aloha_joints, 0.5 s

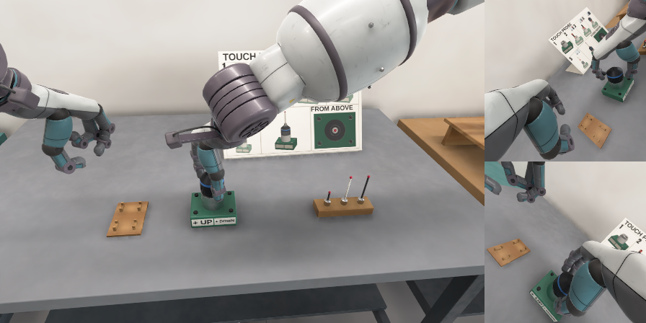R joints 127 17 -121 100 -122 64 -78, 754 56 948, -1 -2 -100, 100 -10 0, 61, tips 21 17 153, 34 99 155, 9 99 154. L joints 91 49 -61 84 86 -64 -19, 839 269 1015, 0 0 -100, -68 73 0, 13, tips 24 -35 133, 26 -82 136, 9 -55 93. Torso joints 479. Camera 298 224 1343, 72 -38 -58, -46 -89 1
[1.588, 0.858, -1.072, 1.458, 1.503, -1.123, -0.339, 0.11, 0.024, -0.035, 0.133, 0.026, -0.082, 0.136, 0.009, -0.055, 0.093, 2.215, 0.298, -2.119, 1.754, -2.130, 1.118, -1.356, 0.51, 0.021, 0.017, 0.153, 0.034, 0.099, 0.155, 0.009, 0.099, 0.154, 0.479]

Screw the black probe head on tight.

[1.582, 0.857, -1.075, 1.455, 1.503, -1.119, -0.341, 0.11, 0.024, -0.034, 0.134, 0.026, -0.082, 0.136, 0.008, -0.055, 0.093, 2.230, 0.394, -2.163, 1.767, -2.141, 0.730, -1.821, 0.51, 0.021, 0.018, 0.153, 0.034, 0.099, 0.155, 0.009, 0.099, 0.154, 0.482]
